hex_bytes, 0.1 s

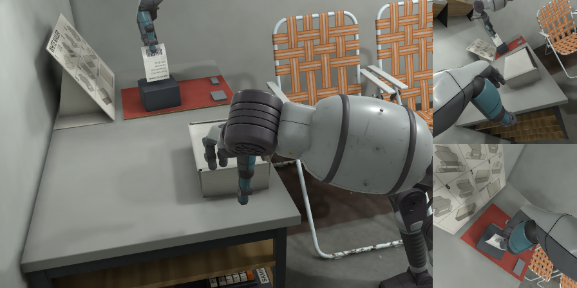R -234 470 1441, 13 91 -38, -31 40 86, 0, tips 22 49 153, 30 65 154, 5 66 154. L -2 528 769, -6 99 16, 39 17 -90, 90, tips 22 -3 153, 30 -113 155, 5 -113 154. Base. Camera 1470, -3 50 86, 100 6 0

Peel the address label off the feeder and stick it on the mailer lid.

7E06FA8357F37B573FFF78008008008008008008008008008008008008008008003EE800800800800800800800800800800800800
